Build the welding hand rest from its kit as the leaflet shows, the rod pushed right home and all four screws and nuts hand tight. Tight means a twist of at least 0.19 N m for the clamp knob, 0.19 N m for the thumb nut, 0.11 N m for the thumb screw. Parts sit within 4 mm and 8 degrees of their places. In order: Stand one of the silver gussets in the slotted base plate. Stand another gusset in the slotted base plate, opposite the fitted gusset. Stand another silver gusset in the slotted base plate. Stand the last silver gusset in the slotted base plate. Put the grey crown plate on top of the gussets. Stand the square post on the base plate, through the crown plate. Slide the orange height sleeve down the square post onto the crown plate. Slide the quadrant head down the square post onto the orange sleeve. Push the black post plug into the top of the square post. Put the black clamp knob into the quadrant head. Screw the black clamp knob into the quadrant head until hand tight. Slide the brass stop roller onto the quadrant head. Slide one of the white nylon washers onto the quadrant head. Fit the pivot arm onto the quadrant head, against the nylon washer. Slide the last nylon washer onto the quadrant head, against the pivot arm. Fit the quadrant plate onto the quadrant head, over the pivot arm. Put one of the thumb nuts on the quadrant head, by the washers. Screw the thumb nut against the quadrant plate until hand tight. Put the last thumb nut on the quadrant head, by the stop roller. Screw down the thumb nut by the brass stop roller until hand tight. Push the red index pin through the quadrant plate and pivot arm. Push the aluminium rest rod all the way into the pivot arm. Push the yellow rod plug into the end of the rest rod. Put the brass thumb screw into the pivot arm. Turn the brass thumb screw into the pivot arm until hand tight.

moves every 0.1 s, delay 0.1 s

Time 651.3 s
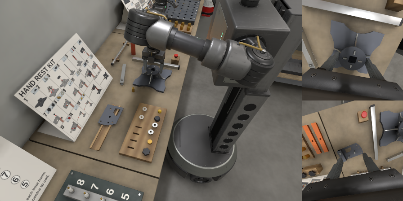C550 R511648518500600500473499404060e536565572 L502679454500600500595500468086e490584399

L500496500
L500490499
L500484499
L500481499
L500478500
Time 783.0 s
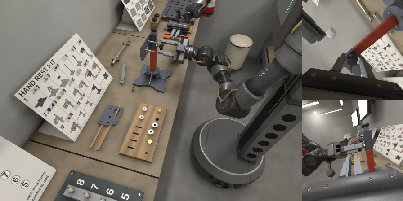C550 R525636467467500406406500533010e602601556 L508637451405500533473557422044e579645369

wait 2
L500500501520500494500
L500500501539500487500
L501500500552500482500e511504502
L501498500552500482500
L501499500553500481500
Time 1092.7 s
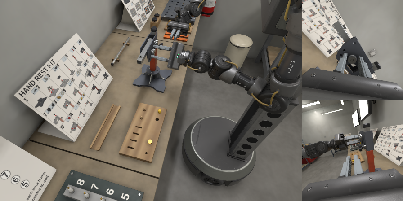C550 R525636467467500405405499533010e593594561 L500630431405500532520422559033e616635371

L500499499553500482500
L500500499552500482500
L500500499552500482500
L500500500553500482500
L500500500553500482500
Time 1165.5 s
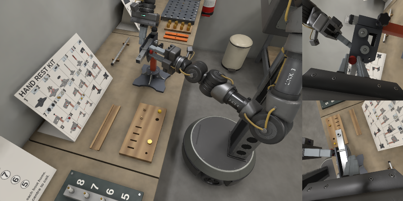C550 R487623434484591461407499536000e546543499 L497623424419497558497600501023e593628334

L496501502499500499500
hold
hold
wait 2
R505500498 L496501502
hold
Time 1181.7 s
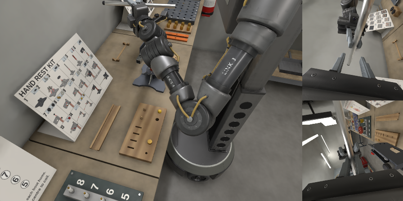C550 R485589451492521403502598521015e528578571 L477589447458500591500600500045e532615332

hold
L497500505500500500495
L494499511
L492498516
L492499517500500499500
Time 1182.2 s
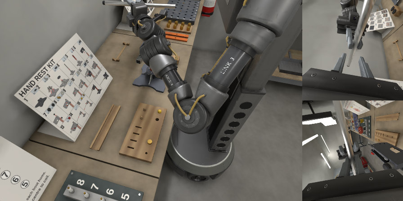C550 R485589451492521403502598521015e528578571 L475589449458500591499600500040e531615334

L492499516
L492499514
L494499511
L496500509
L497500507500499500500
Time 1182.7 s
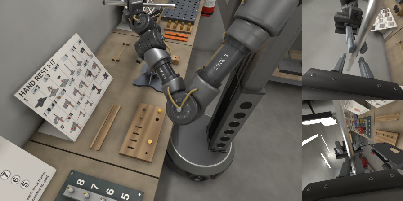C550 R485589451492521403502598521015e528578571 L472589457458500591500600500040e526616342

L497500506
L499500504
L500500502
L500500500
hold
hold
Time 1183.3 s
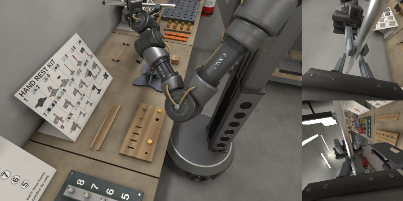C550 R485589451492521403502598521015e528578571 L471589459457500590500600500040e525617345

L500500500500500500460
L501499500
hold
hold
L500500500
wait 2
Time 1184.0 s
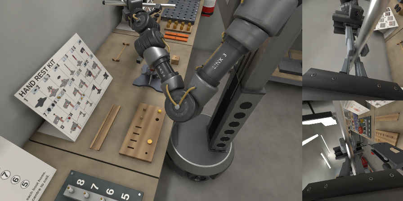C550 R485589451492521403502598521015e528578571 L471589459457500590500600500015e525617345

hold
R500500500500500500525
hold
hold
hold
hold
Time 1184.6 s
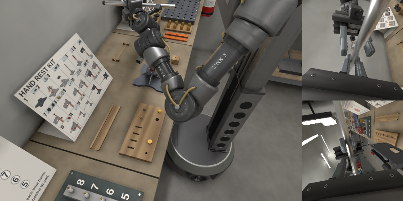C550 R485589451492521403502598521040e528578571 L471589459457500590500600500015e525617345

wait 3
R502498509
R503496519e511489514
R503494526
R504494526500500501460 L501499500501500499500
R506499520501500507500 L499498498502500496500
R507505513503499513500 L497497494504499493500
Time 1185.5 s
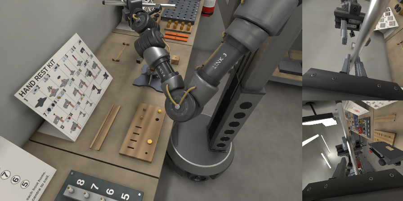C550 R486588460491521403502598521040e533574577 L471589459457500590501600500015e525617345

R508508508504499517500 L496496492505499491500
R507510508504499517500 L497496492506499489500
R509511508504499517500 L496495490507499486500
R508511508504499516500 L496495489508499484500
R508511506505499516500 L497495489507499486500
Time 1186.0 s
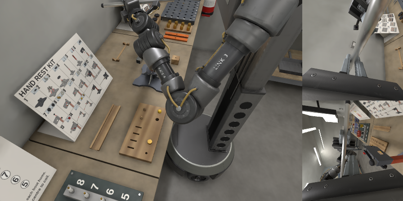C550 R489591465487524404477594526000e539573581 L469587455456499590517598509015e526616343

R508513504505498517500 L498496490506499488500
R508514502505498517500 L498497491505499490500
R510515500505498516500 L497497491506499490500
R510518500506498516500 L496497489507499487500
R511520500506498516500 L496497486508498485500
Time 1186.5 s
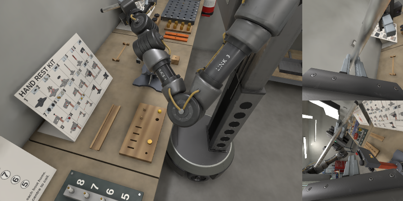C550 R493598467482527405451581532000e544575583 L468585451454499589536591520015e526615339

R511522499506498516500 L497498486508498486500
R512523498506498516500 L498499489507499488500
R511524497507497516500 L498499490506499490500
R511524498507497516500 L497499490505499490500
R510523498507497515500 L497499487507499488500
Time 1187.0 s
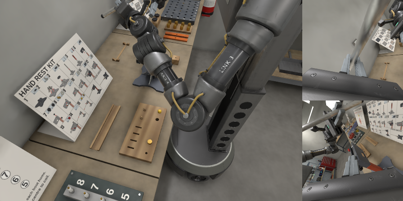C550 R498608467478531408430561537000e548579583 L466584445452498588554578531015e528614335

R510523498507497515500e505508499 L497499483509499485500
R508521497507497515500 L498500479510499483500
R507519496507496515500 L498500478510498482500
R505517495508496515500 L498501477511498482500
R504516494508496515500 L498503475511498482500
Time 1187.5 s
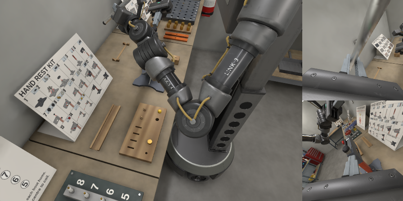C550 R503619465474536410415536539000e550583582 L465584436450498586571557542015e532613329

R503515493508496515500 L499504474511499482500
R502514491508495515500 L499505473511499482500
R501513489508495514500 L499506472512498482500
R500511489508495513500 L498507471512498482500
R500507493505497508500 L498508471512498482500
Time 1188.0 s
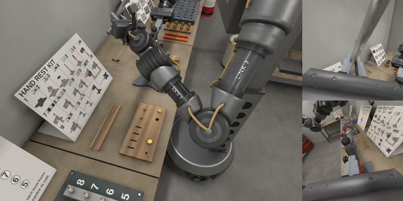C550 R504626462472541413407509535000e549588579 L464586424447498585582523552015e539610320

R500502497502499504500 L497508471511498482500
L498510472511499483500
L499510473511499483500
L500512474512499483500
R500500500 L499511475512498483500
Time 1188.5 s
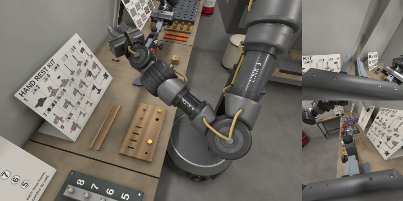C550 R504628460470542414405500532000e548590577 L464591410444498583582488555015e548607311

L500512476512498483500
L501512477511499484500
L502512480509499487500
L501511484508499489500
L501510487507499490500
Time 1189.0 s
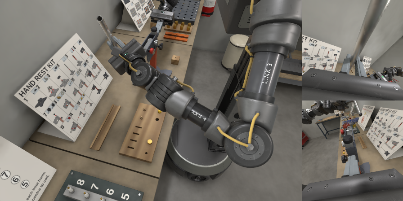C550 R504628460470542414405500533000e548590577 L464597398442498581573456552015e556604306

L501511488507499490500
L502515484508499488500
L503519481510499487500
L504519482509499487500
L504516486508499489500
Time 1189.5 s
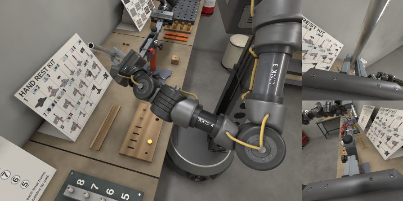C550 R504628460470542414405500533000e548590577 L465603391440498580562436545015e562604304

L503512489507499491500
L503513490507500491500
L504516489508499489500
L505520488510499486500
L506521491512499484500
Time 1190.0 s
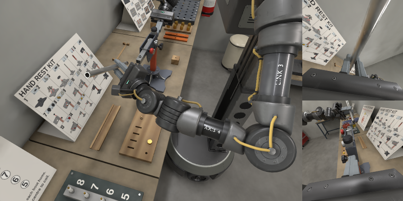C550 R504628460470542414405500533000e548590577 L466611384439498579549421536015e568604304

L506521495513499483500
L506519498513499483500
L505518500513499483500
L504517501513499484500
L505516502513499484500
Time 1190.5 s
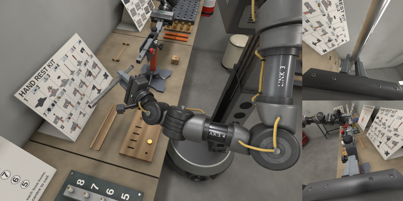C550 R504628460470542414405500533000e548590577 L469621382437499577523404517015e573608307

L505516502513500484500e505506506
L505514503511500486500
L503509502507500491500
L502504501
L501500500500500499500
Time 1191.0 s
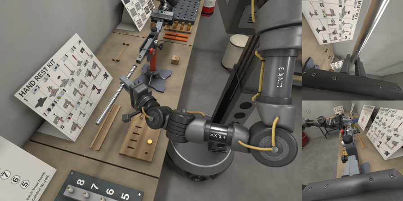C550 R504628460470542414405500533000e548590577 L471628383436499577500400498015e575611310

hold
hold
L501499503
L503498505
L504498507
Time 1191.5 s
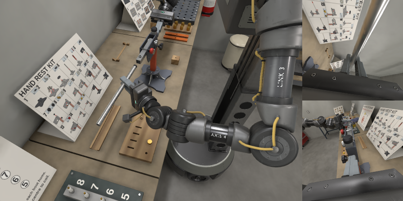C550 R504628460470542414405500533000e548590577 L471628383436499577499400498015e575611310

L505499507
L505499507
L504499506
hold
L501499501
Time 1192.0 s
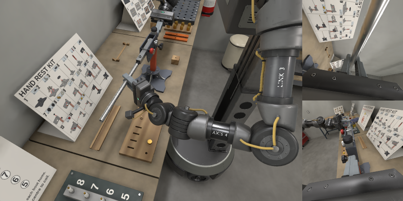C550 R504628460470542414405500533000e548590577 L474627386436499577499400498015e577612311

hold
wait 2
R500500499 L500500501
R499500498 L500500503
R498500498
R498500498 L501500503
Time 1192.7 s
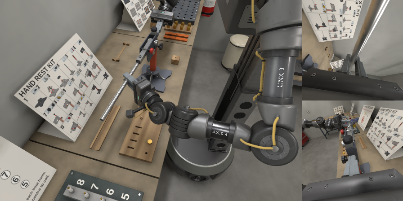C550 R503628459470542414405500533000e548590577 L474627387436499577499400498015e577612311

R498500498 L502500503
R499500497 L502500504
R499500497 L502499503
R499500497 L501499503
L501500503
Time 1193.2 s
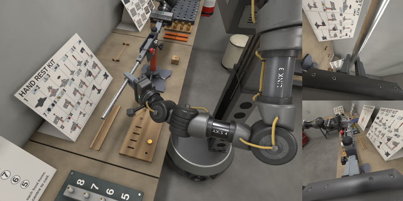C550 R503628458470542414405500532000e546591576 L474627388436499577499400498015e577613312

L500499503
hold
hold
hold
L501500501
R499499500 L501500503
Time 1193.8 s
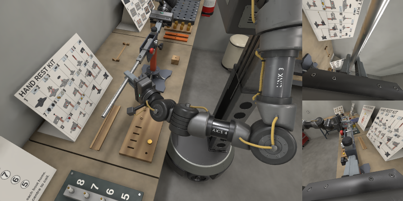C550 R503628458470542414405500533000e546591576 L475627389436499577499400498015e577613312

L502500505
L501500505
L501500505
L501499505
L502499504
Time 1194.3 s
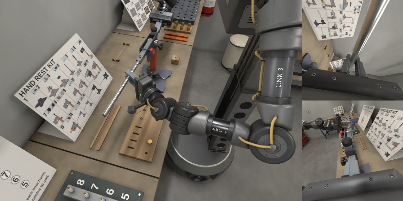C550 R502628458470542414405500533000e546591576 L475627391436499577499400498015e577614313

L502499504
L502500504
L502500504
L502500504
L502499504
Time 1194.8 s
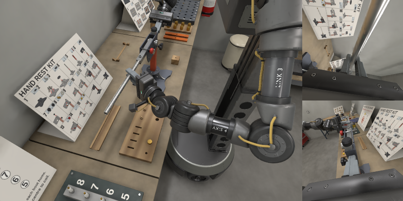C550 R502628458470542414405500533000e546591576 L476627393436499577499400498015e578614314

hold
hold
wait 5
L500500501
L501500503
L502500505
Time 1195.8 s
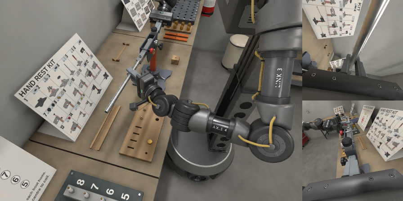C550 R502628458470542414405500533000e546591576 L476627394436499577499400498015e578615315

L502499505
L502499505
L501499504
L501500504
L501500504
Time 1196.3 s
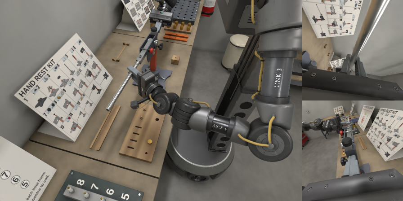C550 R502628458470542414405500533000e546591576 L477627396436499577499400498015e578616316

L502500505
L502499505
L502500504
L502500504
hold
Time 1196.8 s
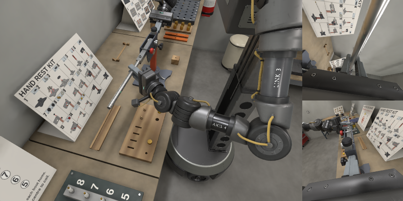C550 R502628458470542414405500533000e546591576 L478627399436499577499400498015e579616317

hold
hold
L501500501
L501500503
L502500504
L502499504
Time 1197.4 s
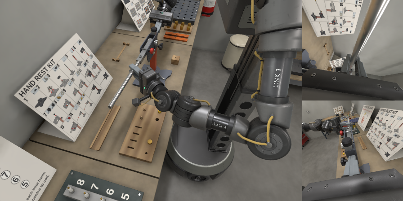C550 R502628458470542414405500533000e546591576 L478627400436499577499400498015e579617317

L501500504
L501500504
L501500504
L501500504
hold
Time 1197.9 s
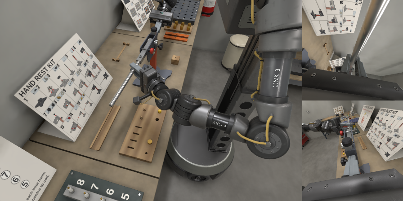C550 R502628458470542414405500533000e546591576 L479627402436499577499400498015e579618318

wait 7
L500500501
L501500503
L501499504
L501499504
hold
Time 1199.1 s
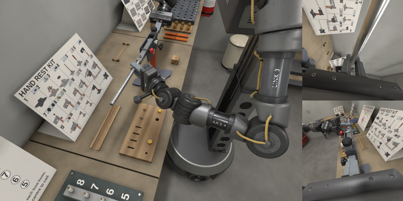C550 R502628458470542414405500533000e546591576 L479627403436499577499400498015e579618319

hold
hold
L501500501
L501500502
L501500503
L501500503
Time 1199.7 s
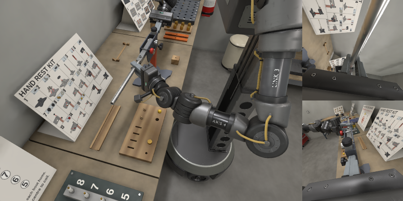C550 R502628458470542414405500533000e546591576 L480627404436499577499400498015e580619320

hold
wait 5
L500499502
hold
hold
L501500501
